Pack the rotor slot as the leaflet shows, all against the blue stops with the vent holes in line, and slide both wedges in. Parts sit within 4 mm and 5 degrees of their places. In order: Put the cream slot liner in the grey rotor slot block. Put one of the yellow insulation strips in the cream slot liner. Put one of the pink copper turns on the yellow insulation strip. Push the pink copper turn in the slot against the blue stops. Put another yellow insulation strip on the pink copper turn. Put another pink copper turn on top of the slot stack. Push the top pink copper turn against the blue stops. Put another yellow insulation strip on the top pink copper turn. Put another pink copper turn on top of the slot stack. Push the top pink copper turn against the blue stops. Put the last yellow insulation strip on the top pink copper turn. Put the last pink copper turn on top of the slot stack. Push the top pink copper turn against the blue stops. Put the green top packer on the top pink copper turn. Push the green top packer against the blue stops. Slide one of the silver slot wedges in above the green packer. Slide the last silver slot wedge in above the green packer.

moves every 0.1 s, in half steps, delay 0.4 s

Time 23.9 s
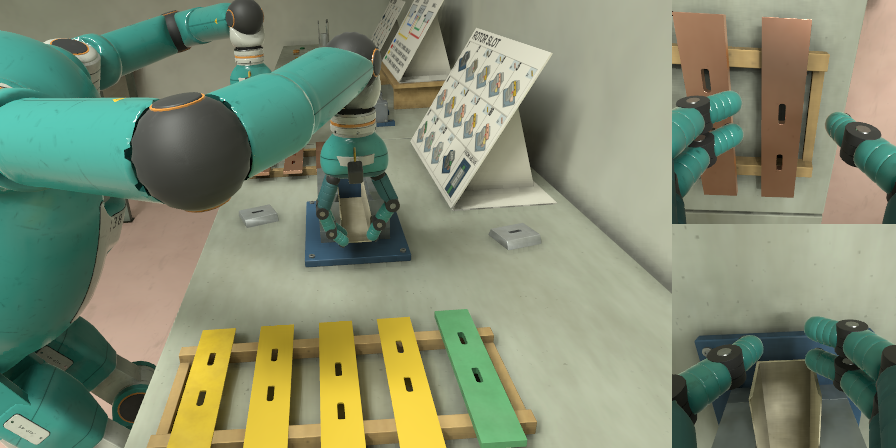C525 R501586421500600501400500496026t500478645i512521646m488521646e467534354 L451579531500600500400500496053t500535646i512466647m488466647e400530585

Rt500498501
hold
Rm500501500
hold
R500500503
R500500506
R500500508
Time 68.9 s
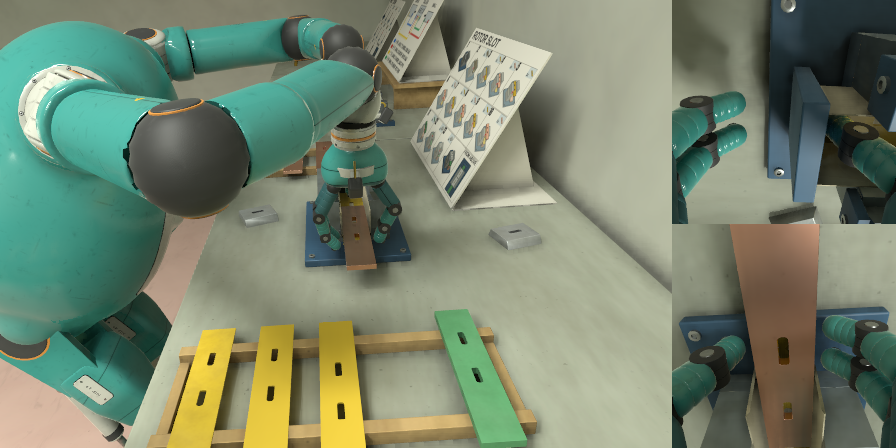C525 R501590425500599512400500497049t500466646i512532647m488532646e466534352 L498589479500600499504499400048t500534645i512468647m488468647e477534551

R503502458494500500500
R504502456494500500500
R504502456494500500500
R504502456494500500500
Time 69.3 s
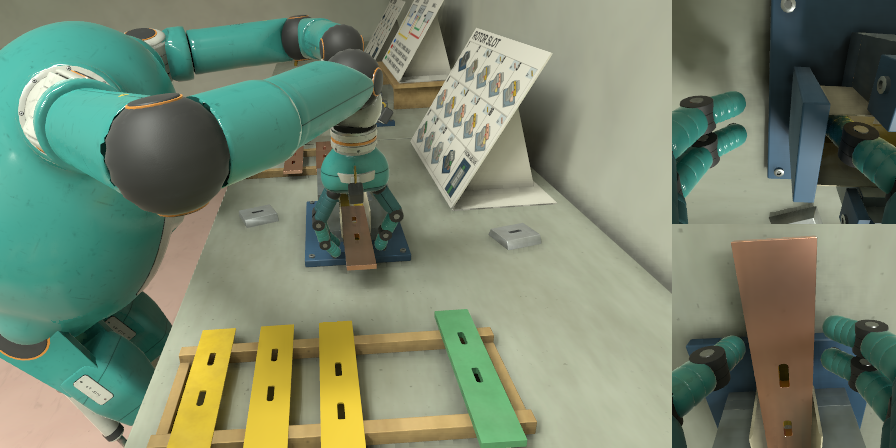C525 R501590420500600510400500497049t500466646i512532647m488532646e462533350 L498589479500600499504499400048t500534645i512468647m488468647e477534551

R503500458494500500500
R503498458494500500500
R504500459494500500500
R508500463494500500500
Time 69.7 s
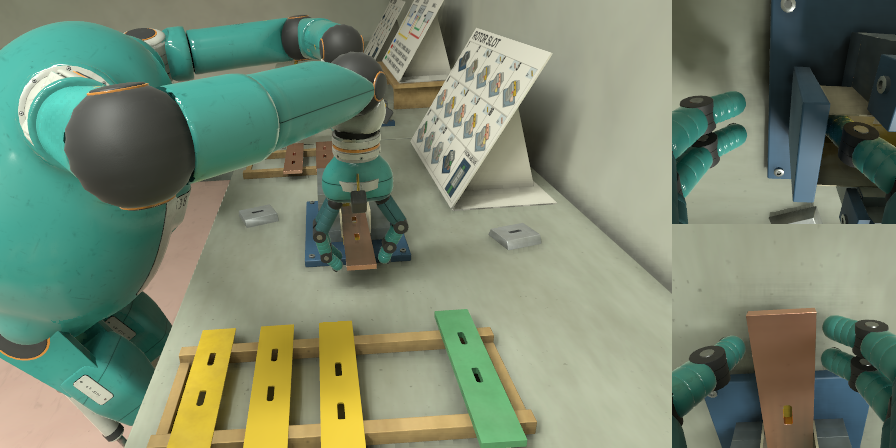C525 R501591409500600505400500497049t500466646i512532647m488532646e456529346 L498589479500600499504499400048t500534645i512468647m488468647e477534551

R517500477
R527500493
R533500501e523506511
R531500505e521506510
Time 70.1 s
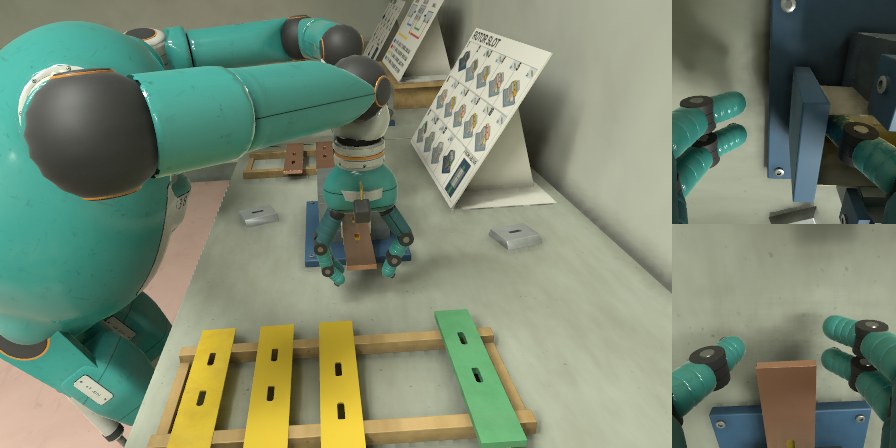C525 R502590400500600501400500497049t500466646i512532647m488532646e452526344 L498589479500600499504499400048t500534645i512468647m488468647e477534551

R521498510e520512508
R509500514e513508507
R502500516e511506506
R500502517
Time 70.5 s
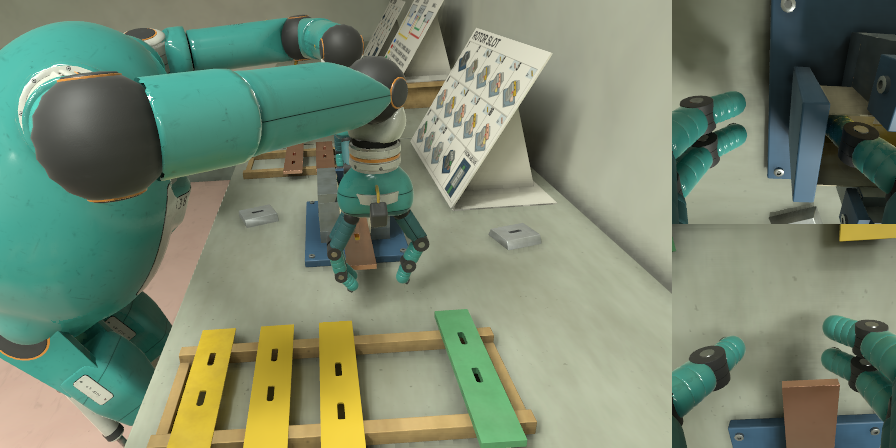C525 R507590398500600500400500497049t500466646i512532647m488532646e454527345 L498589479500600499504499400048t500534645i512468647m488468647e477534551

R502500518
R500500520m500501500
R499500518
R499500516 Lt500502501
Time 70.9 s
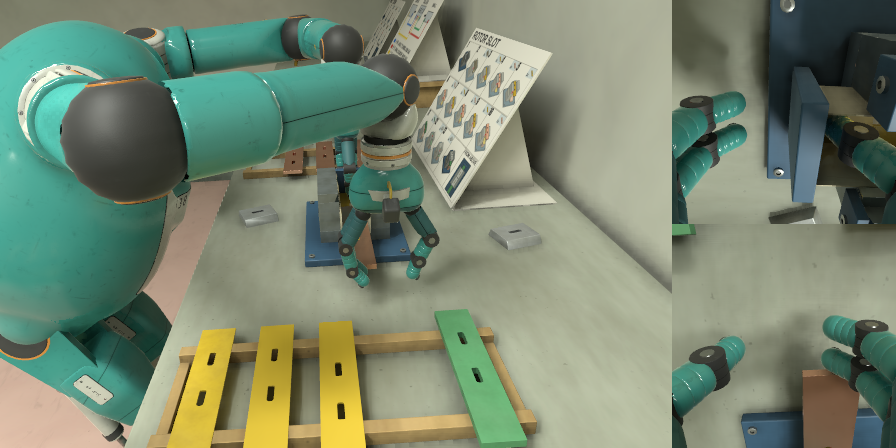C525 R510590401500600500400500497049t500466646i512532647m488532646e458529347 L498589478500600499504499400048t500534645i512468647m488468647e477534551

R499500518
R500500520
R502500518m500500501
R500502517
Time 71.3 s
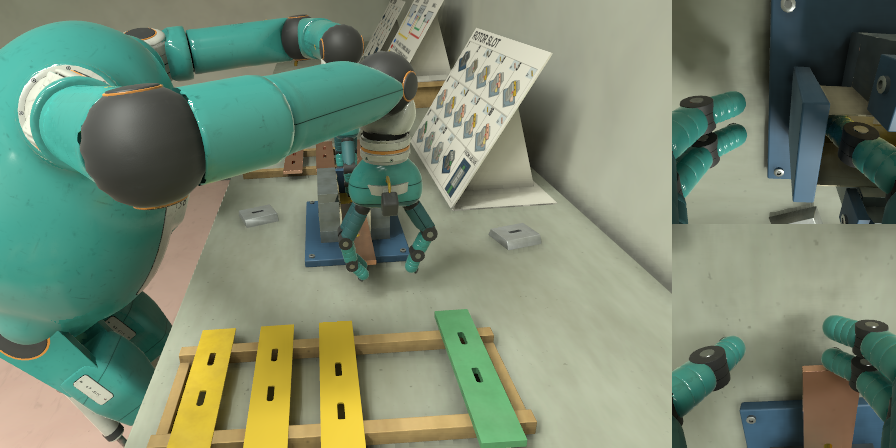C525 R510590404500600500400500496049t500466646i512532647m488532646e460531348 L498589479500600499504499400048t500534645i512468647m488468647e477534551

R500502517
R500502514
R501502510
R500500506
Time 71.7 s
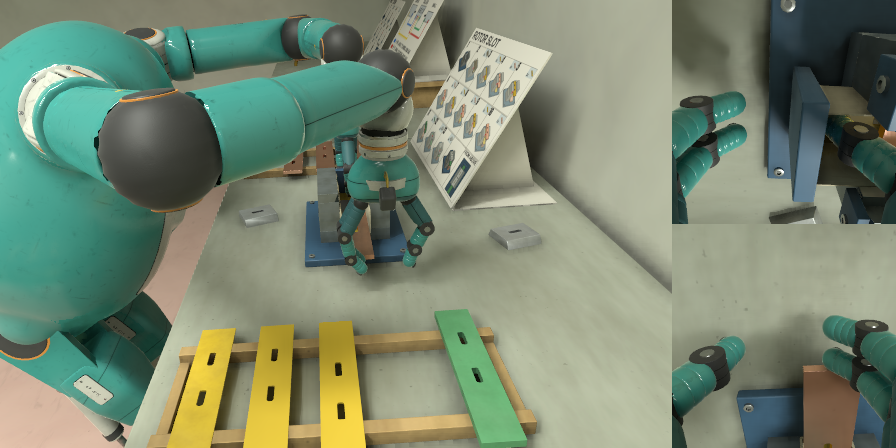C525 R509590409500600500400500496049t500466646i512532647m488533647e463532350 L498589479500600499504499400048t500534646i512468647m488468647e477534551

R500500503
Rm500500499
hold
hold
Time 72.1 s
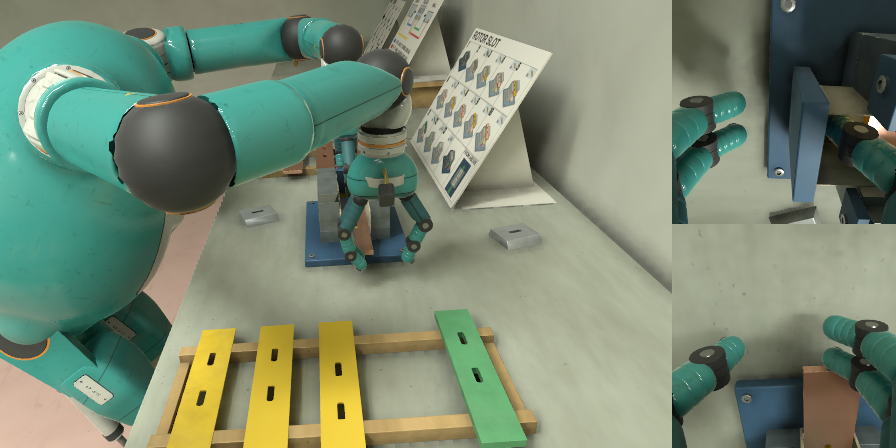C525 R509590411500600500400500496049t500466646i512532647m488533647e465533351 L498589479500600499504499400048t500534646i512468647m488468647e477534551

L500502500
L500496500
L500484500
L500472500t500500499
L500462500t500499499
L499456499
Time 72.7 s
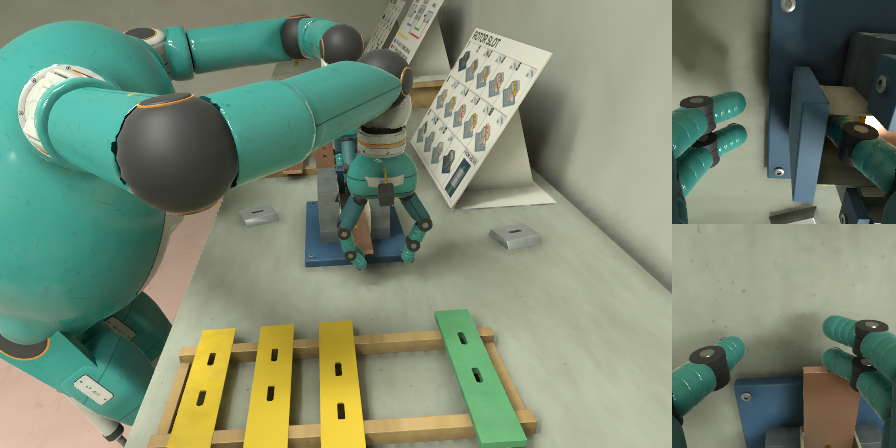C525 R509590412500600500400500496049t500466646i512532647m488533646e465533351 L498589479500600499504499400049t500534646i512468647m488468647e477533551

L500454500t500499500
L500456500
R500500503 L500460503
R500500506 L500464506501504501500
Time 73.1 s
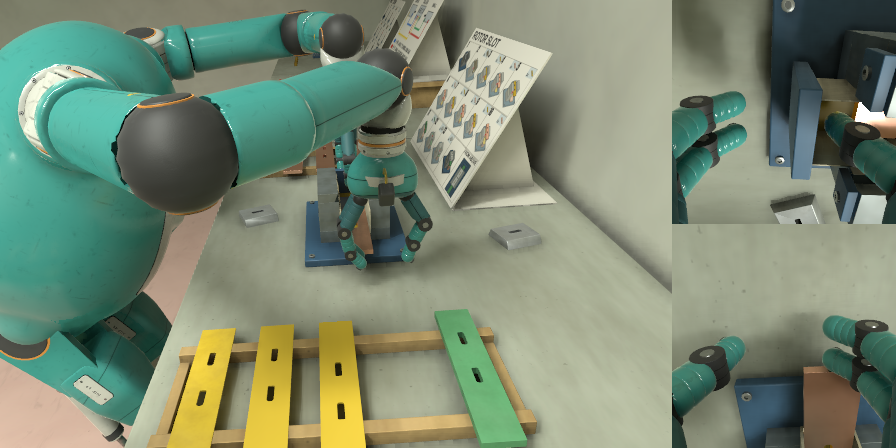C525 R509590412500600500400500496049t500466646i512532647m488533646e465533351 L498583478500600500504500400049t500535645i512468647m488468647e477531551

R500500508 L499472513501510501500
R499500513m500500501 L496480518500516500500
R499500516 L494490525500522500500
R499500518 L493498533500528500500
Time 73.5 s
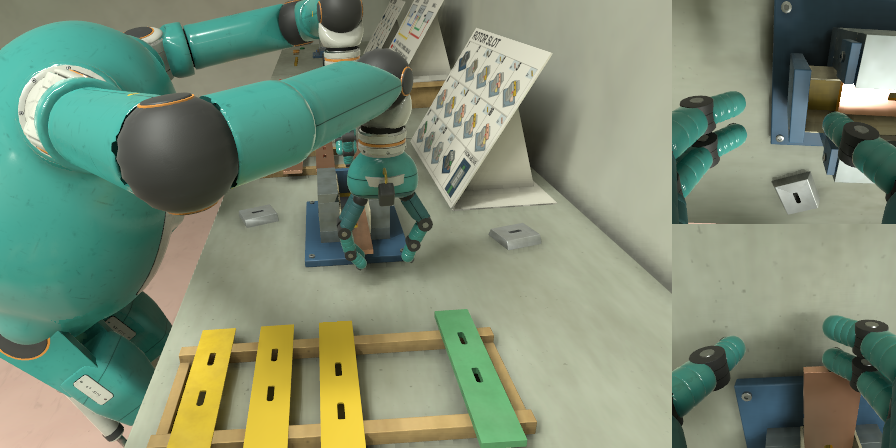C525 R509590412500600500400500496049t500466646i512532647m488533646e465533351 L498574479500600500504500400049t500534645i512468647m488468647e476525550

R499500518m500499500 L493502535500532500500
R499500518 L492502537500532500500
R499502516 L492504540500532500500
R499502513 L493506541500532500500
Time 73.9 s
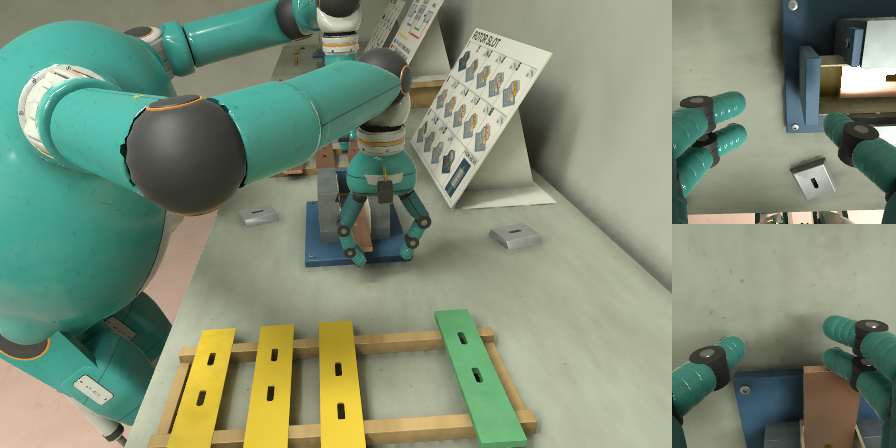C525 R509590414500600500400500496049t500466646i512532647m488533647e466534352 L498569482500600500492500400049t500534645i512468647m488468647e475523553

R500502511 L493504541501534501500
R501500510 L492504540501534501500
R501500507 L492504537500532500500
R500500506m500500499 L492506537500530500500
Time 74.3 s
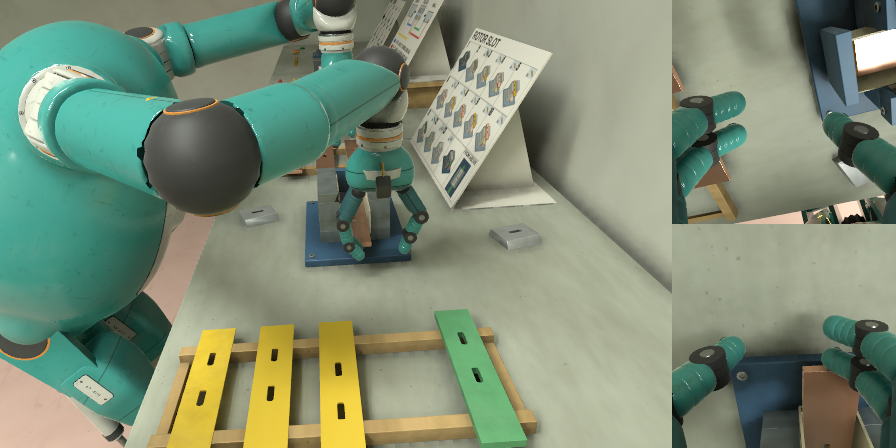C525 R509590418500600500400500496049t500466646i512532647m488532647e469535354 L496570490500600500469500405049t500534645i512468647m488468647e473525561

R500500506 L492506537500530500500e480502537
L492508537500530500500e480500534
L490510541501532501500
R500500500 L492512545501534501500
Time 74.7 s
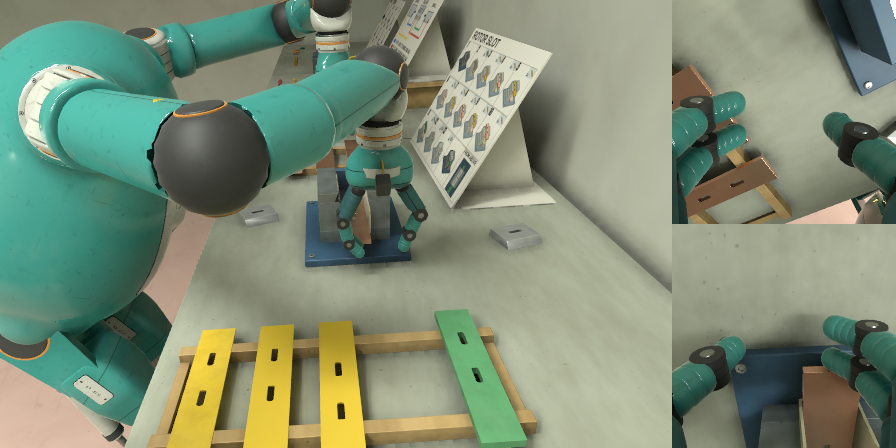C525 R509590419500600500400500496049t500466646i512532647m488532647e470536356 L494570499500600500446500416049t500534645i512468647m488468647e470527569

Rm500501500 L492516548499534501500
L490520550499536501500
Rm500501501 L490522550500536500500
L490524550501534499500
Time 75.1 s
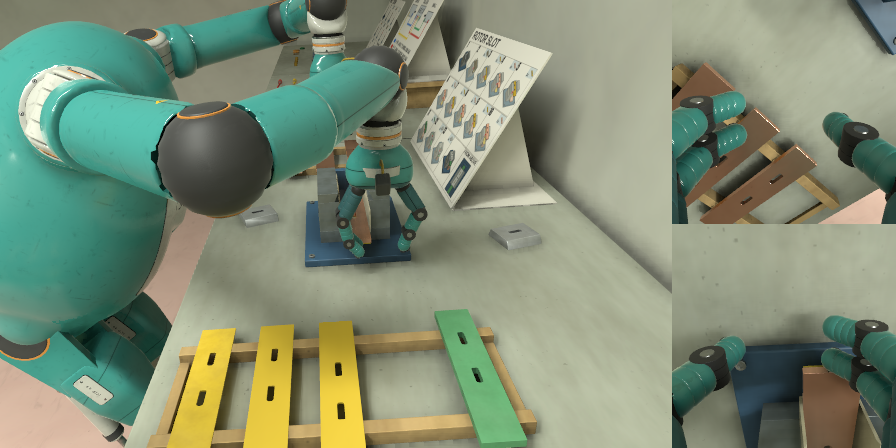C525 R509590420500600500400500496049t500466646i512532647m488532646e471536356 L492573509500600500426500433049t500534645i512468647m488468647e464528578

L489526548500532500500
L489524548500532500500
L488524550501534501500
L489522548501532501500
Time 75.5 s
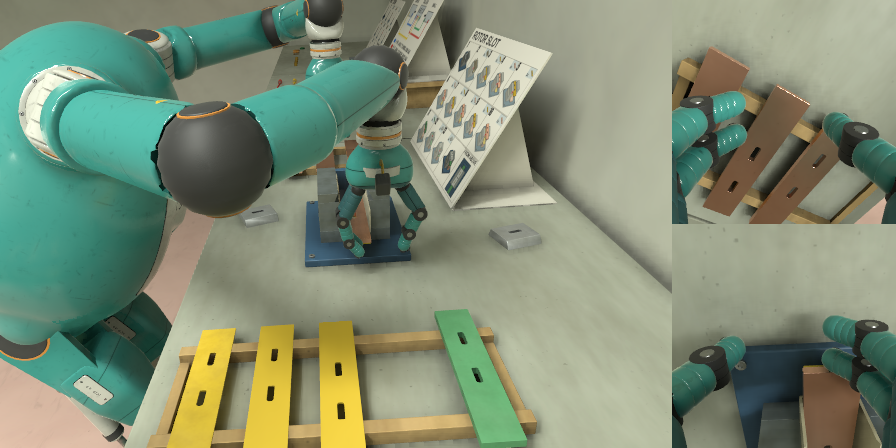C525 R509590420500600500400500496049t500466646i512532647m488533646e471536356 L490577520500600500411500455049t500534645i512468647m488468647e457531587

L492520545500530500500
L495518540500526500500
L496514530500518500500
L497508517500510500500
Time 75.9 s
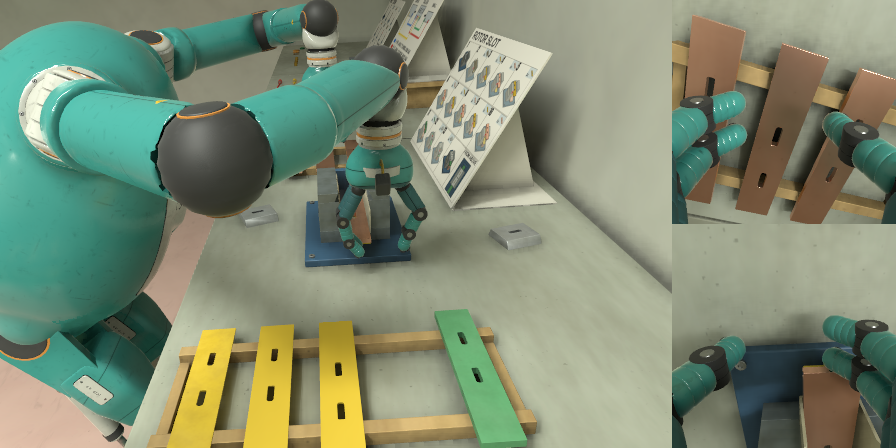C525 R509590420500600500400500496049t500466646i512532647m488533647e471536356 L487582529500600500403500476049t500534645i512468647m488468647e451533593

L499504507
Rm500499500
L500500500500500500500
hold
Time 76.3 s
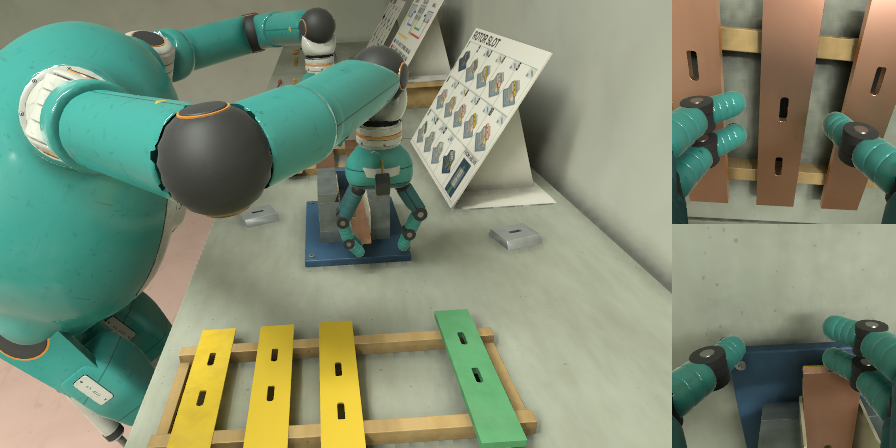C525 R509590420500600500400500496049t500466646i512532647m488533647e471536356 L486585538500600500400500494049t500534645i512468647m488468647e444534599

R500500500
R501498496m500500499
R501494490
R501490482
R500488472
R493488456m500500501
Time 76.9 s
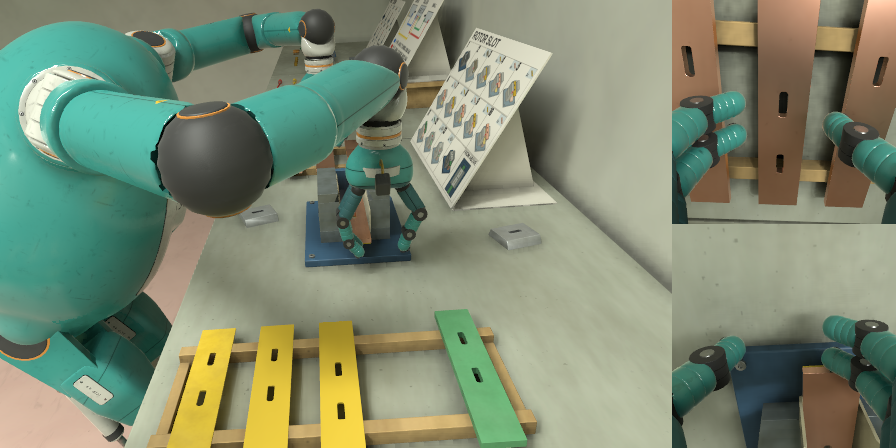C525 R509590420500600500400500496049t500466646i512532647m488532647e471536356 L486586539500600500400500496049t500534645i512468647m488468647e443534599

R483490444
R474492435
R468492429
R468494429
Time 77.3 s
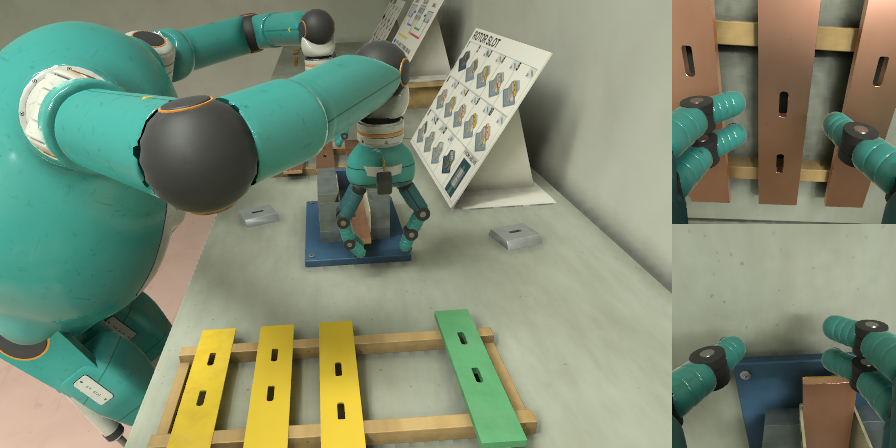C525 R509588415500600500400500497049t500466646i512532647m488532646e468534354 L486586539500600500400500496049t500534645i512468647m488468647e443534599

R468494429
R467494431
R467494431
R466496429
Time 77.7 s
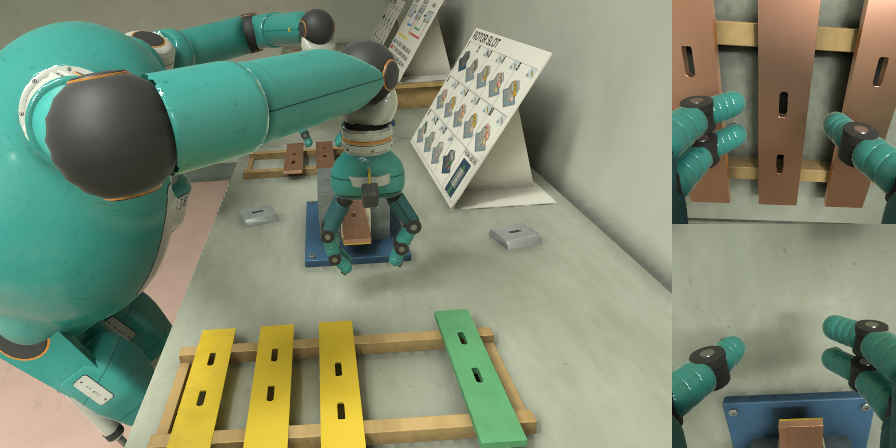C525 R503586401500600500400500497049t500466646i512532647m488532647e455527346 L486586539500600500400500496049t500534645i512468647m488468647e443534599

R464498428
R461500428e431454505
R461502431
R461502431
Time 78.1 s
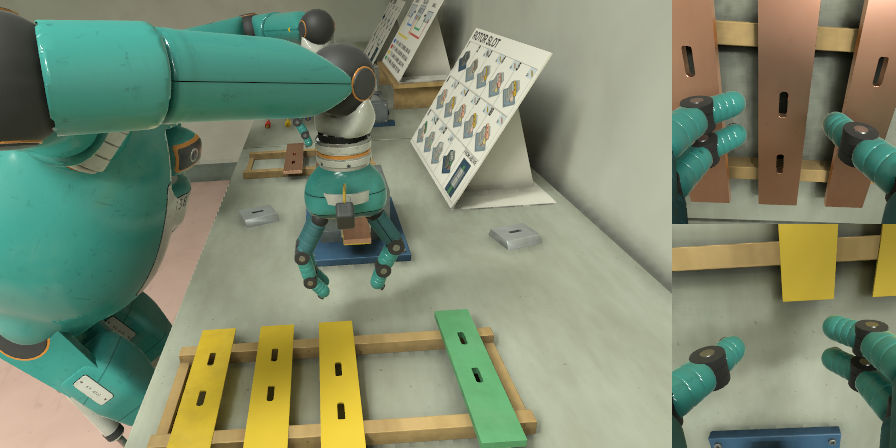C525 R496585386500600500400500497049t500466646i512532647m488532647e439516342 L486586539500600500400500496049t500534645i512468647m488468647e443534599

R461504431
R463506432
R464508437
R469506441
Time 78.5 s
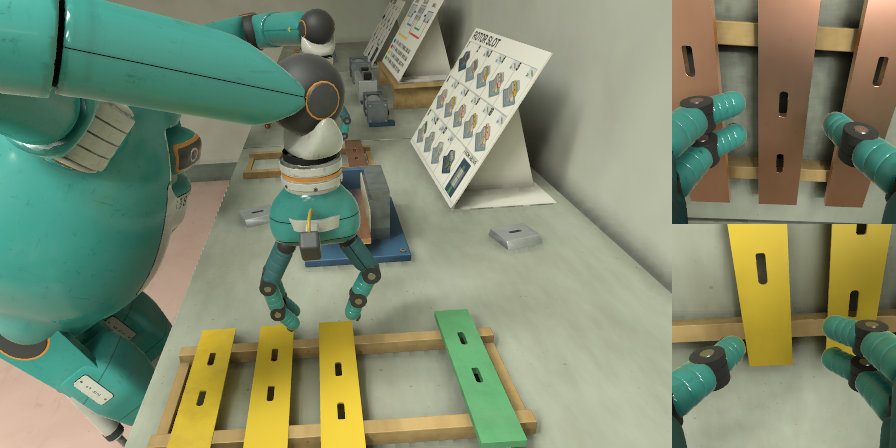C525 R488585370500600500400500496049t500466646i512532647m488532647e424505342 L486586539500600500400500496049t500534645i512468647m488468647e443534599

R473504448
R480504463
R487502479
R493500490
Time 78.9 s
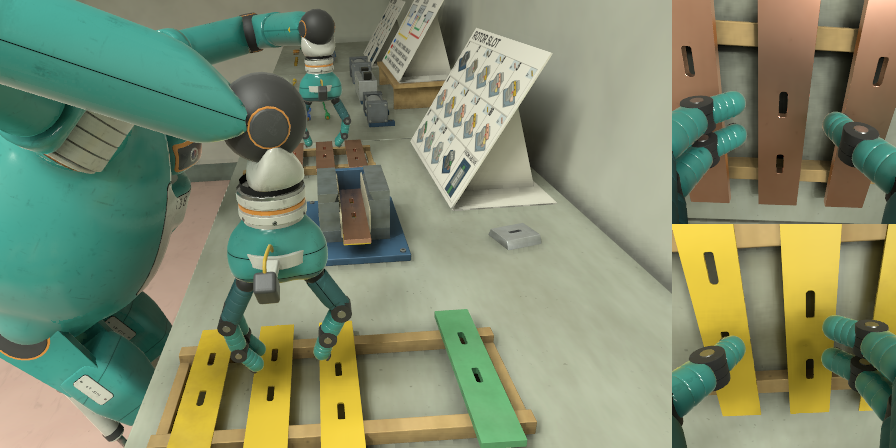C525 R480587356500600500400500496049t500466646i512532647m488532647e413499345 L486586539500600500400500496049t500534645i512468647m488468647e443534599

hold
R500500500
hold
hold
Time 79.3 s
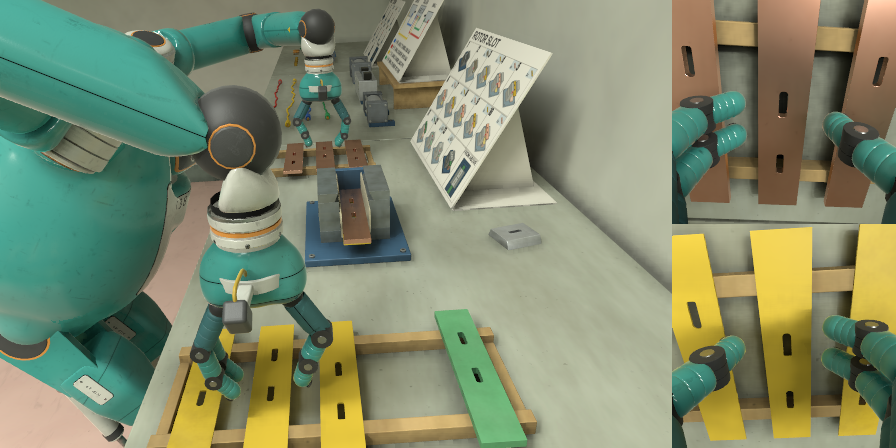C525 R476587349500600500400500496049t500466646i512532647m488532647e409497347 L486586539500600500400500496049t500534645i512468647m488468647e443534599

R500502500
R500506500
R500510500
R500514500
R500518500e503508494
R501520501
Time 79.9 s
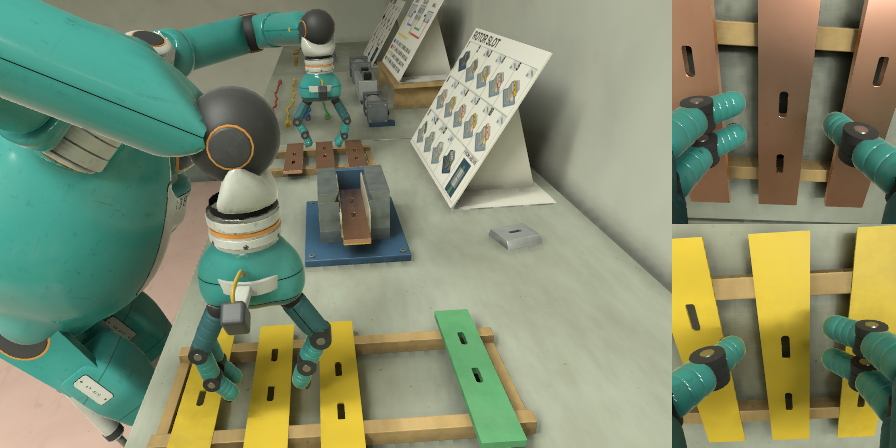C525 R476588349500600500400500497049t500466646i512532647m488532647e409497347 L486586539500600500400500496049t500534645i512468647m488468647e443534599

R501522501
R500522500
R499518501
R499514501
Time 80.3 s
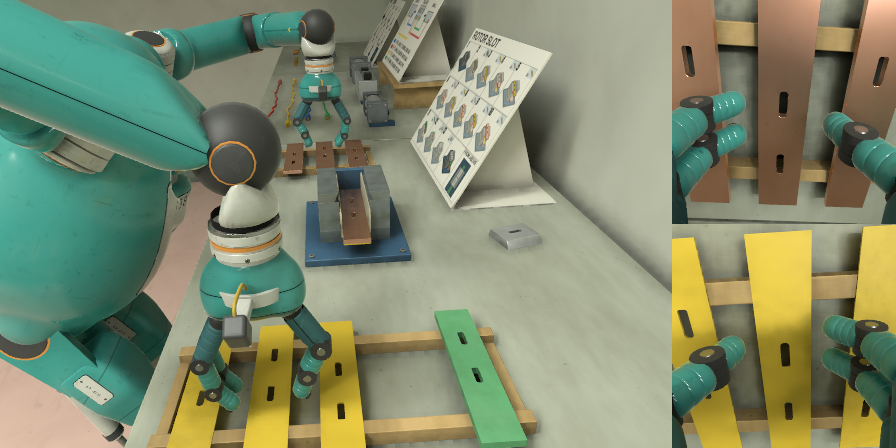C525 R476591349500600500400500497049t500466646i512532647m488532647e410498346 L486586539500600500400500496049t500534645i512468647m488468647e443534599

R500510500
R500506500
hold
hold
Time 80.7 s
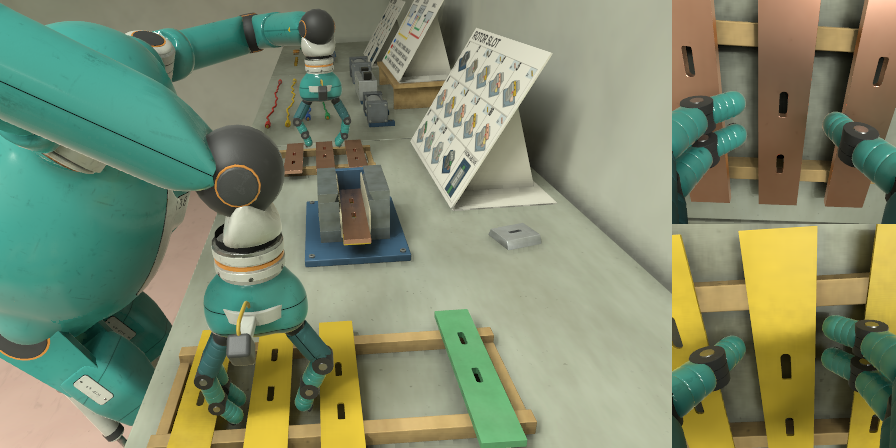C525 R476596349500600500400500497049t500466646i512532647m488532647e412499345 L486586539500600500400500496049t500534645i512468647m488468647e443534599

hold
Rt500505500i500495500m500494500
hold
Rt500505500i500495500m500494500
Rt500506500i500495500m500495500
Rt500502500i500499500m500498500
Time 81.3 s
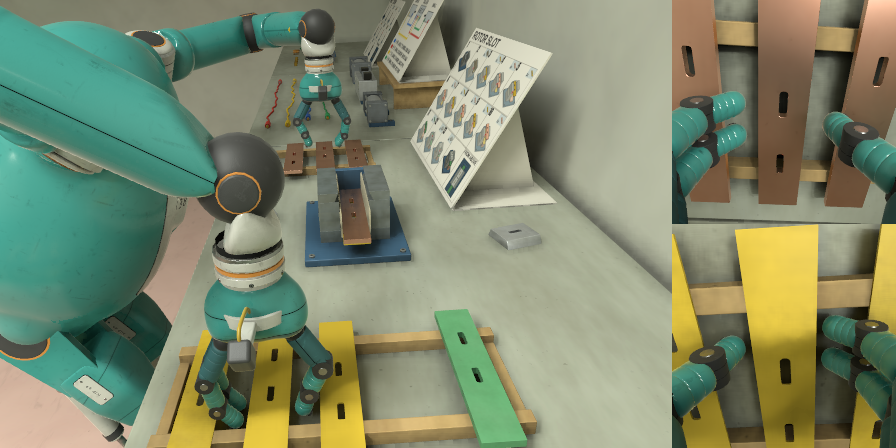C525 R476596349500600500400500497049t500466646i512532647m488532647e412499345 L486586539500600500400500496049t500534645i512468647m488468647e443534599

Rt500507498i500495499m500494498
Rt500513496i500491498m500489497
Rt500515495i500489497m500488496
Rt500514496i500489497m500489497
Rt500506499i500494499m500494499
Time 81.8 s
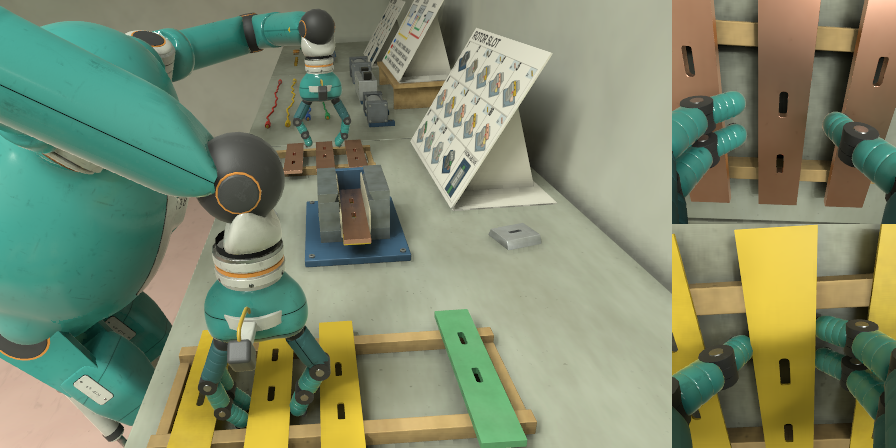C525 R476596349500600500400500497038t500472646i512527647m488526647e412499345 L486586539500600500400500496049t500534645i512468647m488468647e443534599

Rt500500501i500498501m500499501
Rt500494503i500504502m500505502
Rt500493503i500505502m500507502
Rt500490503i500508502m500509502
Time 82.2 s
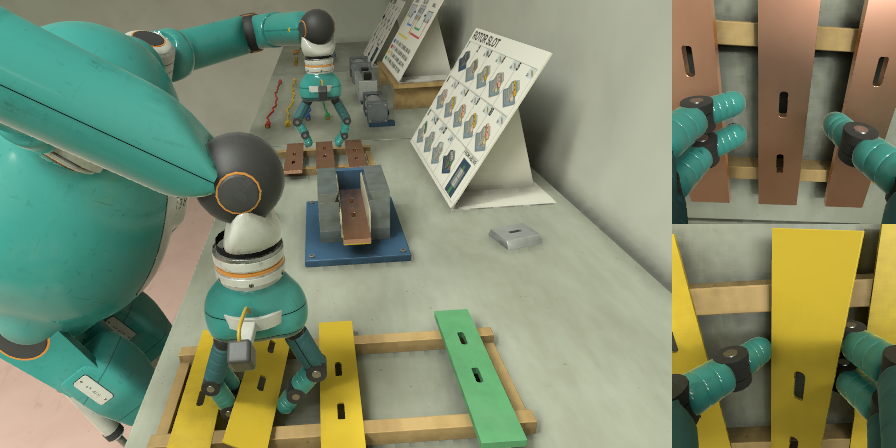C525 R476596349500600500400500497014t500486642i512517644m488515644e412499345 L486586539500600500400500496049t500534645i512468647m488468647e443534599

Ri500506501
hold
hold
Rt500499500
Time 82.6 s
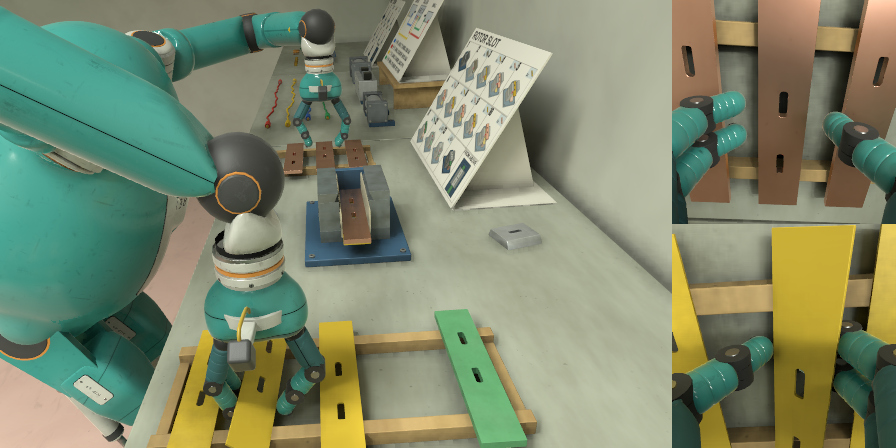C525 R476596349500600500400500497017t500483644i512518645m488517645e412499345 L486586539500600500400500496049t500534645i512468647m488468647e443534599

hold
Rt500493500i500506500m500507500
Rt500491500i500509500m500510500
Rt500492500
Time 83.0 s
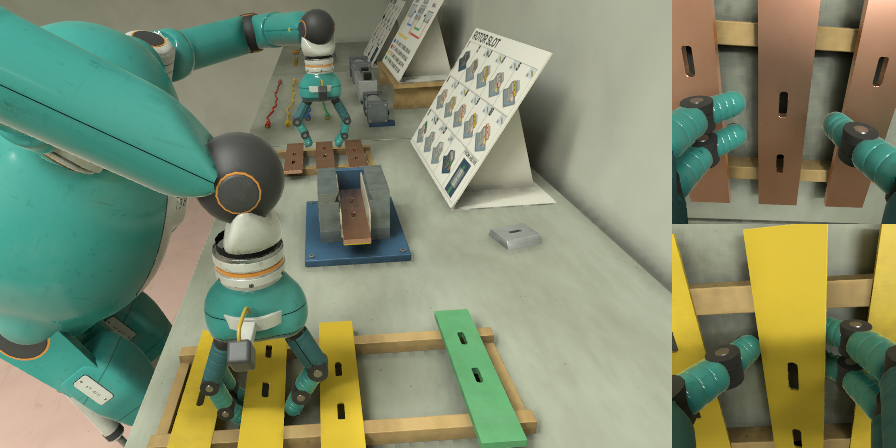C525 R476596349500600500400500497030t500476646i512523647m488523646e412499345 L486586539500600500400500496049t500534645i512468647m488468647e443534599

hold
hold
hold
hold
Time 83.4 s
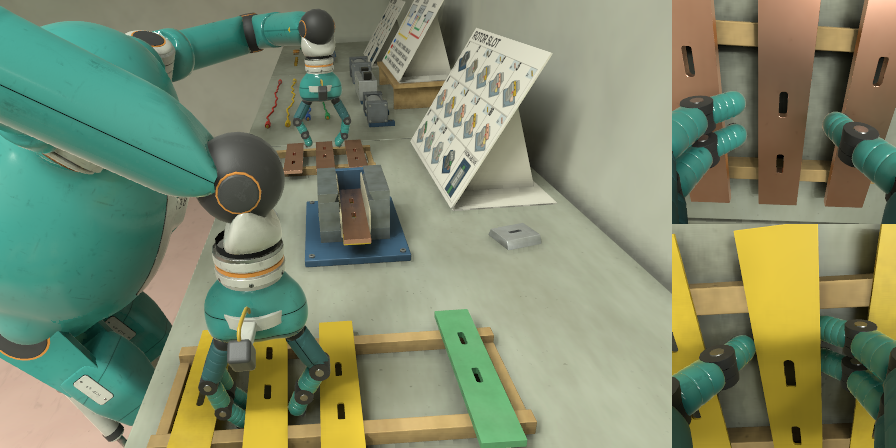C525 R476596349500600500400500497043t500469646i512529647m488530647e412499345 L486586539500600500400500496049t500534645i512468647m488468647e443534599

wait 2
R500500500500498500500
R500500500500496500500
R500500500500494500500
R499500499500494500500
R497500500500494500500
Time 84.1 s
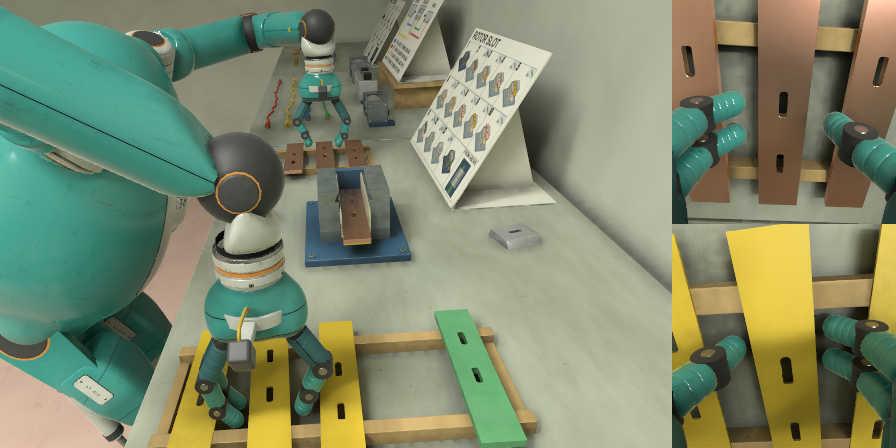C525 R476596349500600500400500496049t500467646i512532647m488533646e412499345 L486586539500600500400500496049t500534645i512468647m488468647e443534599

R499498501500494500500
R500498500
hold
hold
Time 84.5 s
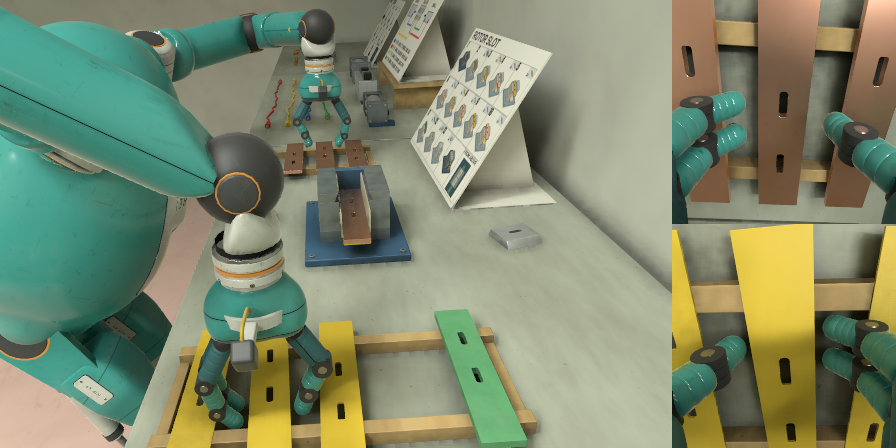C525 R476596349500600500400500492049t500467646i512532647m488533646e412499345 L486586539500600500400500496049t500534645i512468647m488468647e443534599

hold
Rt500505500i500495500m500495500
hold
Rt500505500i500495500m500495500
Rt500505500i500495500m500495500
Rt500504500i500495500m500495500
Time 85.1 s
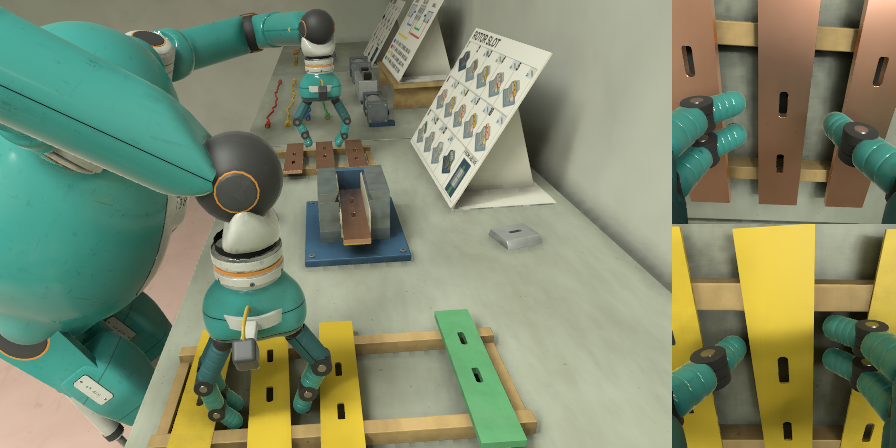C525 R476596349500600500401500490049t500467646i512532647m488533646e412499345 L486586539500600500400500496049t500534645i512468647m488468647e443534599

Rt500503499i500498499m500499499
Rt500505498i500497499m500498499
hold
Rt500506499i500496499m500496500
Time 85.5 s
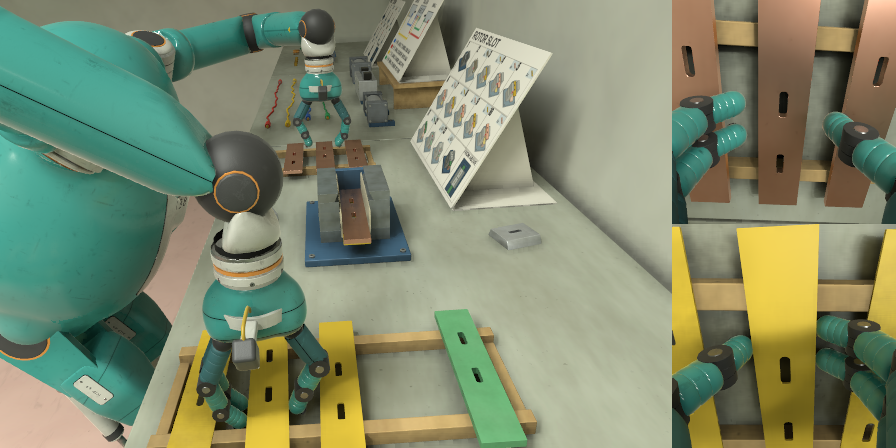C525 R476596349500600500400500490038t500472646i512527647m488527647e412499345 L486586539500600500400500496049t500534645i512468647m488468647e443534599

Rt500505499i500495499
hold
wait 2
R500496500
R500492500
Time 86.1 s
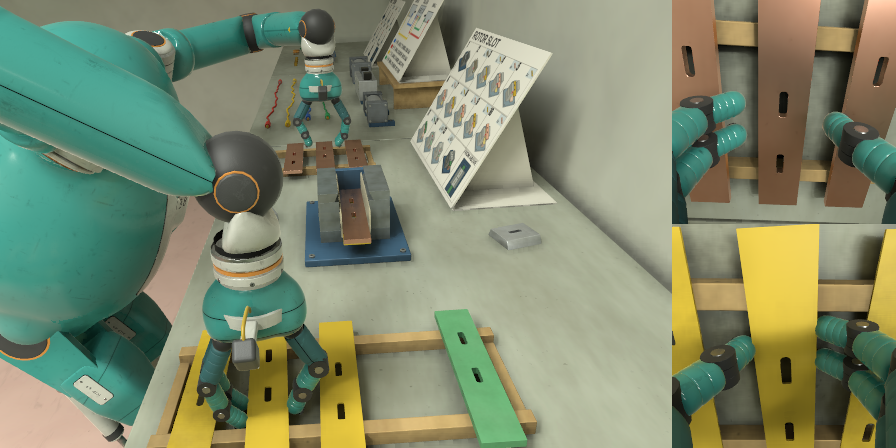C525 R476596349500600500400500490037t500473645i512527647m488527647e412499345 L486586539500600500400500496049t500534645i512468647m488468647e443534599

R500490500
R500488500
R500486500
R500486500
R500488500
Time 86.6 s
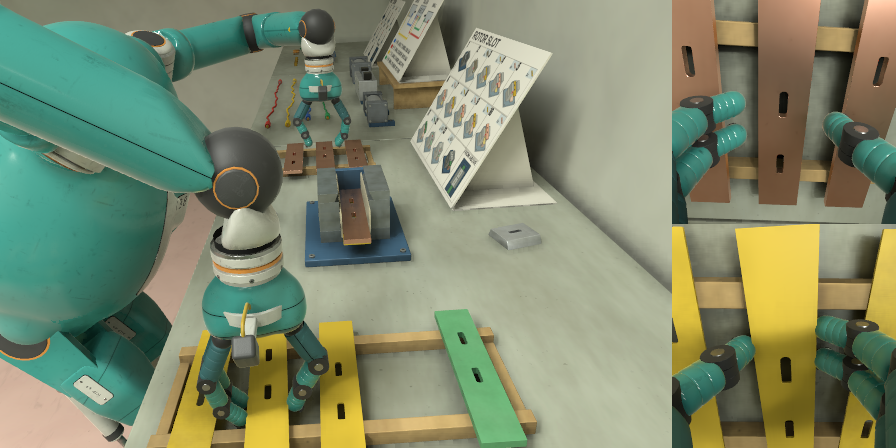C525 R476595349500600500401500490037t500473645i512527647m488527647e412499346 L486586539500600500400500496049t500534645i512468647m488468647e443534599

R500492500
R500494500
hold
hold
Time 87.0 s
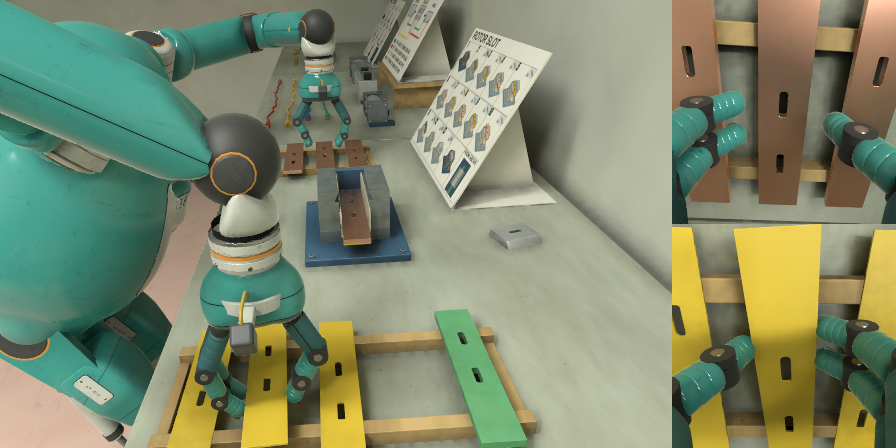C525 R476592349500600500400500490036t500473645i512527646m488527647e411498346 L486586539500600500400500496049t500534645i512468647m488468647e443534599

hold
R500498500
R500492500
R500482500
R501476501
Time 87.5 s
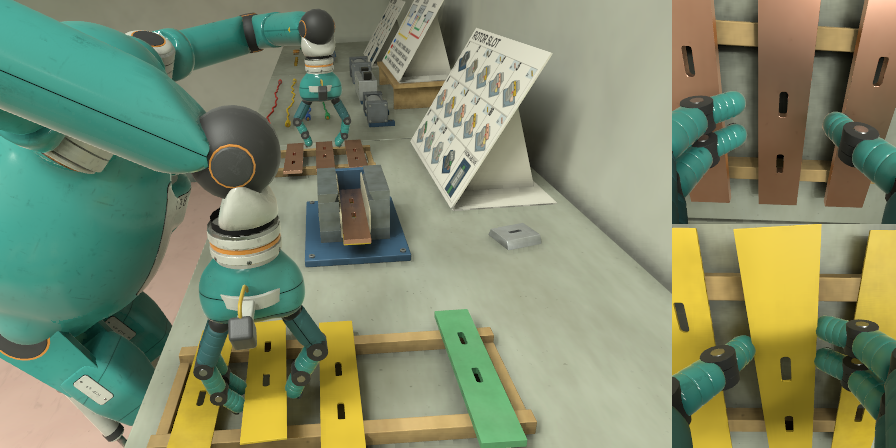C525 R476591349500600500400500490036t500473645i512527646m488527647e410498346 L486586539500600500400500496049t500534645i512468647m488468647e443534599

R506472508
R513472518
R523476534500502500500e510510493
R531480545500504500500
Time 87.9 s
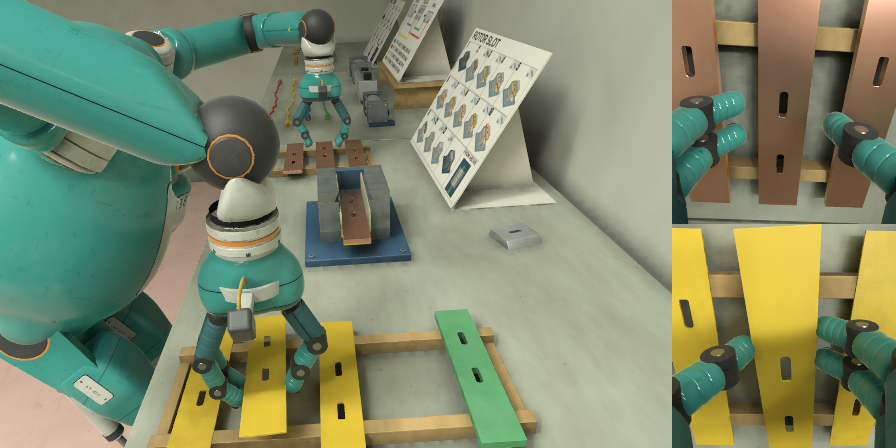C525 R476588349500600500401500490036t500473645i512527646m488527647e409497347 L486586539500600500400500496049t500534645i512468647m488468647e443534599

R536482549
R534484551500502500500 L500500500
R533484549500504500500
R534484551
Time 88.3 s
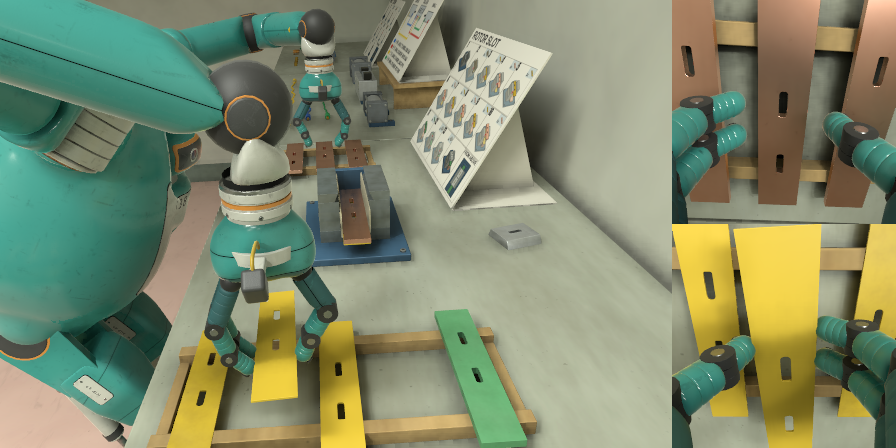C525 R481582356500600500400500491036t500473645i512527646m488527647e411499346 L486586539500600500400500496049t500534645i512468647m488468647e443534599

R534484551503502500500
R536484549501504499500
R533484549500504500500
R530486552
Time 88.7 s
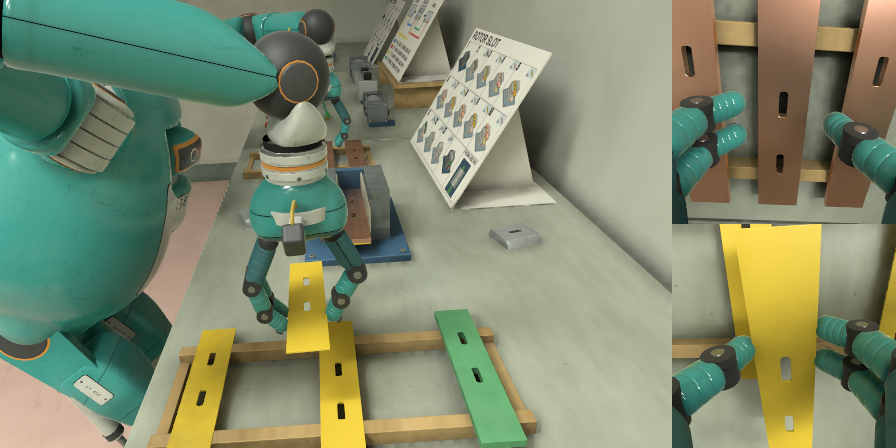C525 R487579365500600500400500494036t500473645i512527646m488527647e417501344 L486586539500600500400500496049t500534645i512468647m488468647e443534599

R526488551500502500500
R520490551
R512494551
R507500552
